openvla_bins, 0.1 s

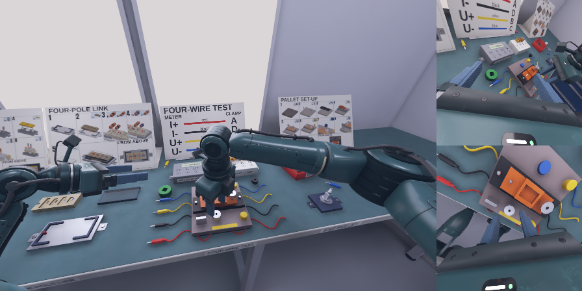R -5 170 441, -1 86 52, 59 -41 69, 42. L -242 77 445, 67 3 74, 74 7 -67, 110. Base. Camera 459, 0 -86 -51

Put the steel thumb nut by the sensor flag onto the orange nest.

128 131 130 128 128 128 97 128 128 128 128 128 128 255 128 128 128
